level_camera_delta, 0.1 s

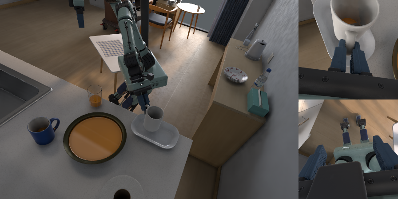R -319 431 998, 0 100 0, -34 0 94, 94. L 76 599 559, 39 72 -58, -82 -2 -57, 14. Camera 710, 11 70 71, 99 -15 0

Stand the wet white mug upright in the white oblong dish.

R500500500 L519524491499499497486
